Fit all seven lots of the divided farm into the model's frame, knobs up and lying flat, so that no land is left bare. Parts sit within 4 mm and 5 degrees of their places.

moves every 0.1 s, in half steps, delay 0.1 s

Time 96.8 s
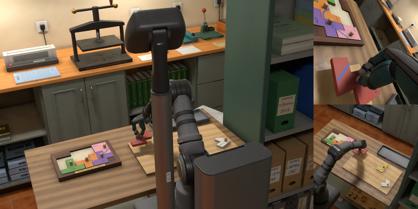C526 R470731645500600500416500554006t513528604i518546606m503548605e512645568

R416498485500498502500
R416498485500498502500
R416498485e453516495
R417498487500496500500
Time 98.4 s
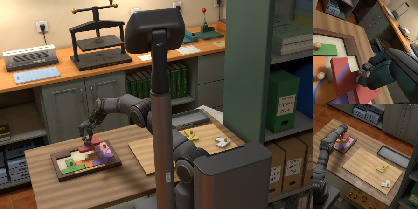C526 R411730634499600500413500549006t513528604i518546606m503548605e483663565

R478536495
R496524499
R502512500
hold
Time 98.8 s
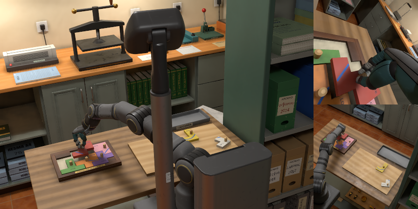C526 R405735633499600500413499549006t513528604i518546606m503548605e480670566

hold
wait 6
R502500501
R502502501500500498500
R504506499
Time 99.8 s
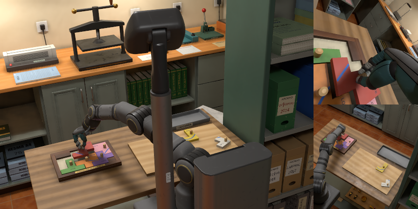C526 R405736633499600500413499549006t513528604i518546606m503548605e480670566

R504508499
R504508499
R502506501500498500500
hold
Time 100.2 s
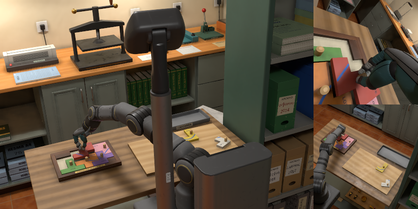C526 R406737633500600500413500549006t513528604i518546606m503548605e479670566

hold
R502500500
hold
hold
hold
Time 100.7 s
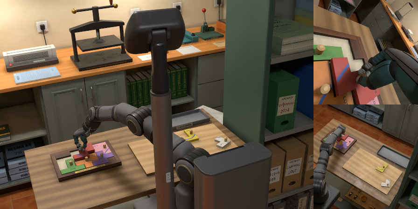C526 R406738633500600500412500548006t513528604i518546606m503548605e480671566

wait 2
R502500500
R502502500
R500504500
R500506500
R500508500
R502508500
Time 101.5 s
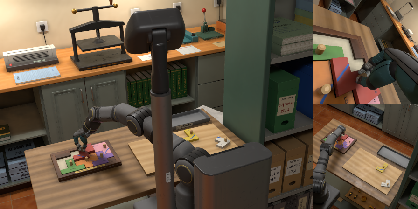C526 R406739633500600500412500548006t513528604i518546606m503548605e479671566

R502506501
R502504501
R502502501
R502502500
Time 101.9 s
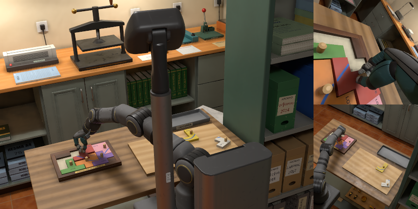C526 R406740633500600500412500548006t513528604i518546606m503548605e479672566

hold
hold
hold
R502500501500502502500t499505499m500498499
R504502501
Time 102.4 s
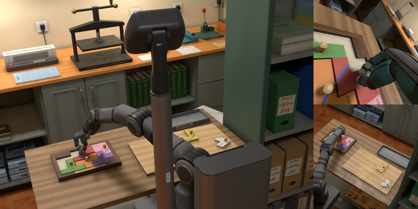C526 R406741633500600500412500548006t513528604i518546606m503548605e479672566

R506504499498502500500
R506504499
hold
hold
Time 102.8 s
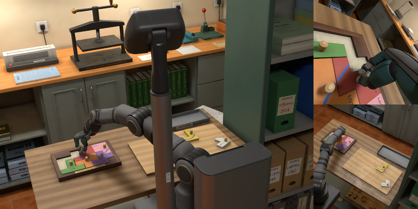C526 R406742633499600499413500549006t512529605i518546606m503549605e479672566

hold
Rt500503499i500499499
Rt500501500i500499500m500499500
Rt500499500i500501500m500501500
Rt500499500i500501500m500502500
Rt500498500i500502500m500502500
Rt500497500i500503500m500503500
Rt500494500i500507500m500505500
Rt500491500i500512500m500509500
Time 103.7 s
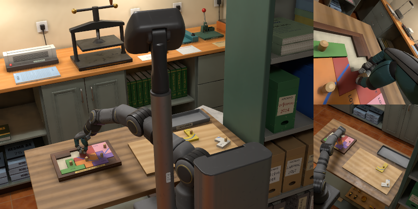C526 R406742633499600499413500549011t512526605i518548606m503551606e479672566

Rt500494500m500507500
Ri500506500
hold
Rt501500500
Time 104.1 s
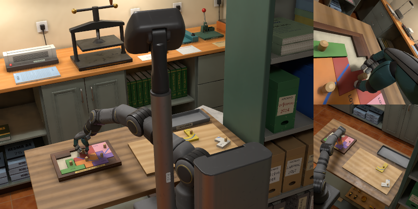C526 R406742633499600499413500549028t512519605i518559606m503560606e479672566

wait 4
R502480500
R502460501500502502500t500499500i500501500m500501500
R509438502500510502500
R520430506500518500500
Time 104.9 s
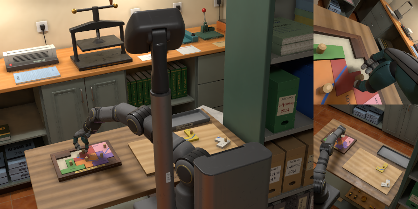C526 R406738633499600499413500550028t513519605i518560606m503560606e480670566

R539442509500528500500
R557462515500536500500
R570482518500540500500
R573492520500542500500t500499500i500501500m500501500
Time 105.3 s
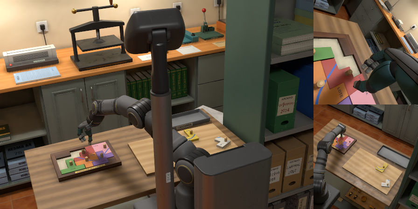C526 R413729635499600499423499564029t513518605i518560606m503561606e481661562

R575496519500542500500
R575498521500542498500e494474468
R575498521500542498500
R575498521500542498500t500499500
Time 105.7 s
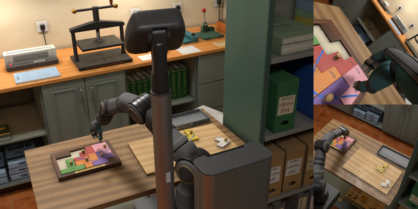C526 R426729638499600500441500581031t513518605i518561606m503561606e482654557

R575498521500542500500
R575498521500542500500i500501500m500501500
R575498523500542500500
R575498523500542500500t500499500
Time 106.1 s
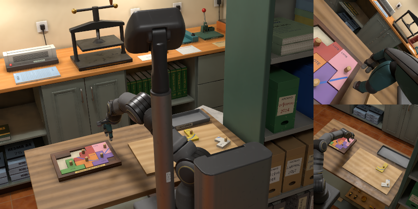C526 R438729642498600500463500593032t513517605i518562606m503562606e481652553

R575500521501542498500
R575500521500542498500
R575500521500542498500
R575500521500542500500t500499500i500501500m500501500
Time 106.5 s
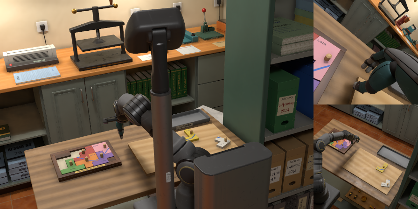C526 R451729645499600500487500599033t512516605i518562606m503562606e479652551

R575500519500542500500
R575498519500542500500
R575498519500544498500
R573498522500544498500t500499500
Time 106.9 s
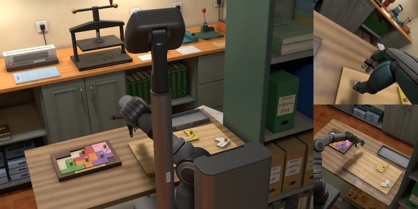C526 R464729649498600500513500599035t512516605i518563606m503563606e477654550

R573500520500542498500
R573500520502542500500i500501500m500501500
R575500519502542500500
R575500521500542500500e493532520
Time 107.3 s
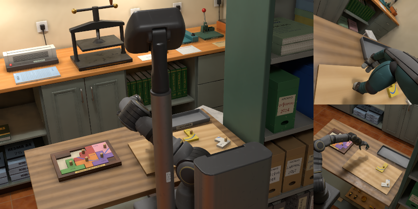C526 R476729652499600501537500593036t512515605i518564606m503564606e475658552

R575498521500542500500
R575500521500542500500t500499500i500501500
R575500521500542500500
R575502521500542498500m500501500
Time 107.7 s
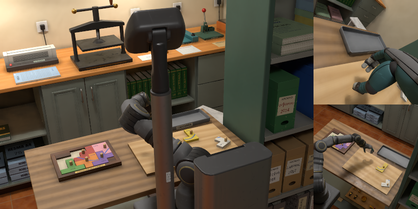C526 R489729656499600501560500580037t512515605i518564606m503564606e475663555

R575500521500542498500
R573500522500542500500t501499500
R573500522500542500500
R575500521500542500500i500501500
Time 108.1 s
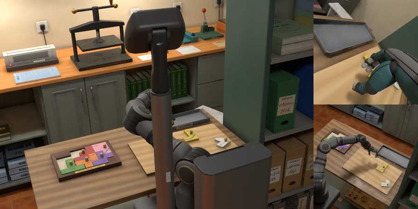C526 R501729659500600501578500563038t513514605i518565606m503565606e477668562

R575500519500542500500t500499500
R575498521500542500500m500501500
R575498521500542500500
R575498521500542500500t500499500i500501500
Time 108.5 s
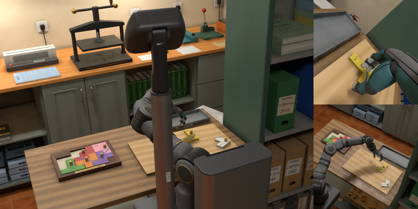C526 R514729663500600501591500541039t513513605i518565606m503566606e483673570

R575500521500542500500
R571504520500538500500
R559514515500528500500
R542522511
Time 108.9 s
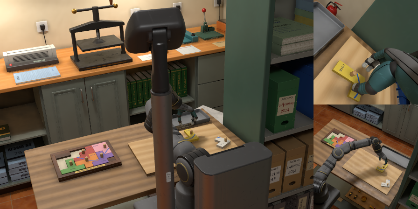C526 R526729667500600501598500518041t513513605i518566606m503566606e494678579

R522520505500506500500
hold
hold
R502500500
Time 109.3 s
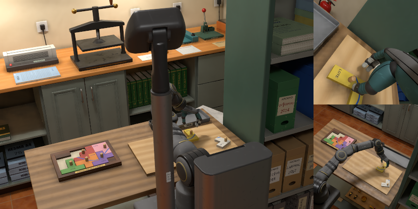C526 R530732667500600500599500514041t513513605i518566606m503566606e500682582

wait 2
R500504502t500501500i500499500
R499512502t500503500i500497500m500497500
R499522502t500504499i500496499m501497499
R499528502t500502500i500497500
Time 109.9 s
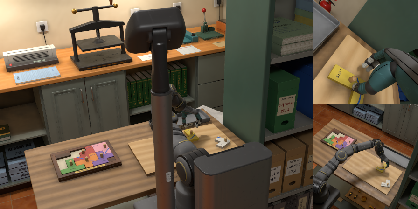C526 R530733668500600500599500514038t513514605i518565606m503565606e500682582

R500532502t500501500i500498500
R500534502t500505500i500496500m500498500
R502528501t500504500m500496500
R502522500m500499500
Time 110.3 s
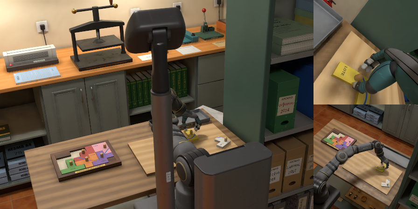C526 R530739668500600500599500514031t513518604i518561605m504562605e500685583

R502514500m500499500
Rt500502500i500498500
Rt500506499i500496499m500498500
Rt499500500i500501500
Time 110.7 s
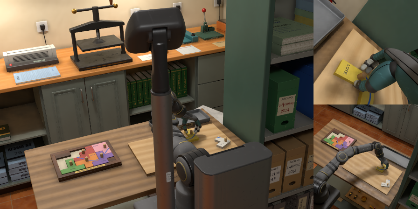C526 R530741668500600500599500514027t513520604i518558605m504561605e500686583

Rt500504500i500496500m500495500
hold
Rt500504500m500495500
Rt500504500i500495500m500495500
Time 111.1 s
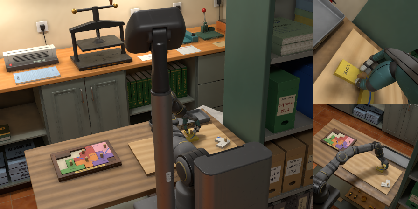C526 R530741668500600500599500514018t513524604i518554605m504556605e500686583

Ri500496500m500495500
Rt500503500i500495500m500495500
Rt500504500i500496500m500495500
hold
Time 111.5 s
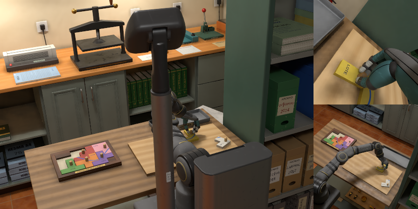C526 R530741668500600500599500514010t513527604i518550605m504550605e500686583

Rt500502499m500500499
Rt500506498i499497498m500499499
hold
Rt500504499i500497499m500498500
hold
